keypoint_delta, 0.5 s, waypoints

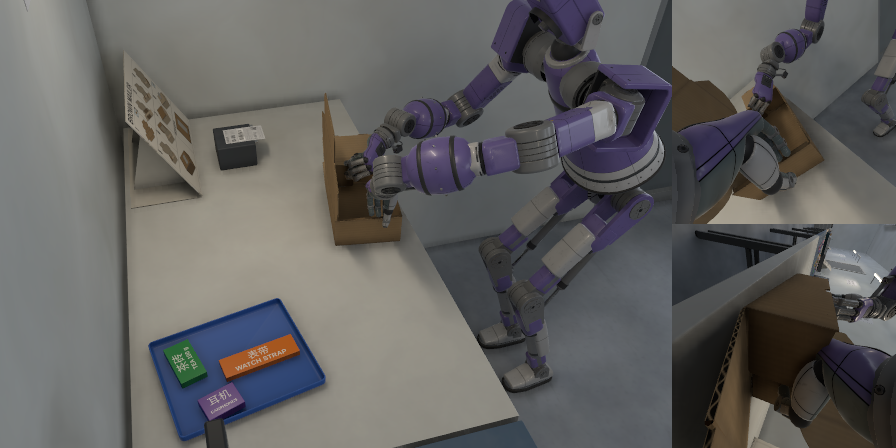R 16 1012 1430, -91 40 -9, 9 0 -100, 0, tips 18 36 107, 20 50 108, 6 45 63, -10 43 56. L 115 969 1187, 0 100 -2, 11 -2 -99, 24, tips 15 -26 124, 21 -65 124, 4 -66 124, -13 -68 122. Base. Camera 1063, 0 64 77, 100 0 0

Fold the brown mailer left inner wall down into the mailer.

R501514501497492499498492499t501511494i502490493m500500500r500499501 L497486501505497459497503528t500516500i499473501m499477501r500484500 B500500501
